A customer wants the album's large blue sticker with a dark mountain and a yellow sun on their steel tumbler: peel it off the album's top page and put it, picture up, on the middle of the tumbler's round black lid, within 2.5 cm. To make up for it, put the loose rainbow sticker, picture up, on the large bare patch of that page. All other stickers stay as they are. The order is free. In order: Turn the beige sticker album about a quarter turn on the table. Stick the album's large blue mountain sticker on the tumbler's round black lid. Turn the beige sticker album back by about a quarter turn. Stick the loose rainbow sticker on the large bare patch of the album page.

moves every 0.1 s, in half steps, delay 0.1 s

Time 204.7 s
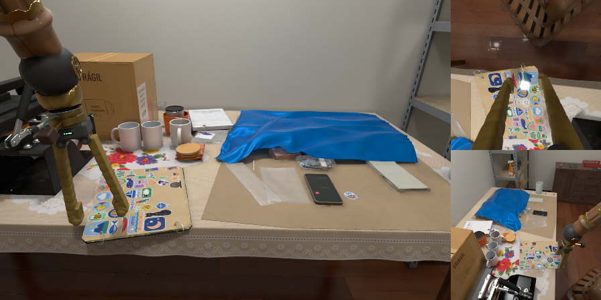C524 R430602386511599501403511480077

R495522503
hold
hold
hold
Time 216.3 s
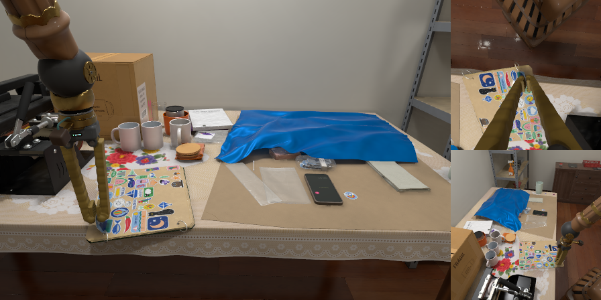C524 R429602386500600500402500478001

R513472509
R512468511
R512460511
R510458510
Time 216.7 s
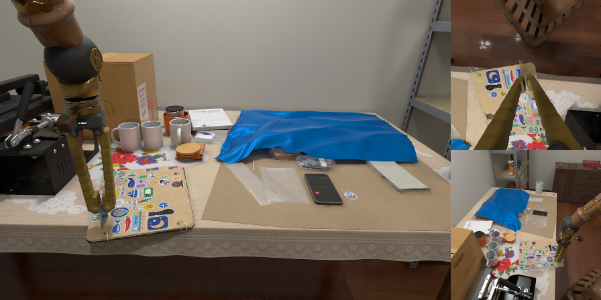C524 R432596388500600500402500478004

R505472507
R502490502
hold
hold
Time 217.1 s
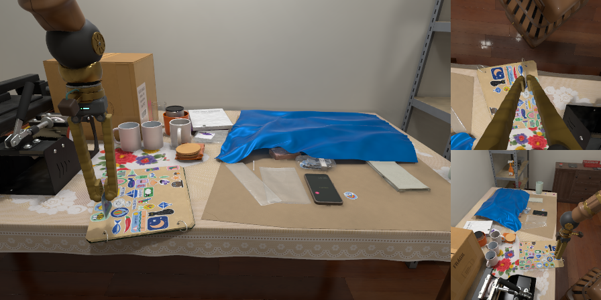C524 R434590390500600500402500478003

hold
hold
hold
R502488523502494498500
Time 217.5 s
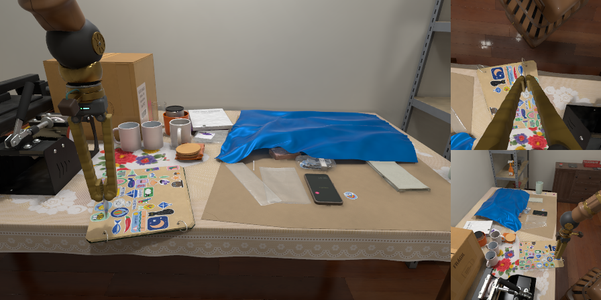C524 R434590390500600500402500478000

R505472550505488495500
R506460573508484491500
R508454585510482490500
R509450591510480490500
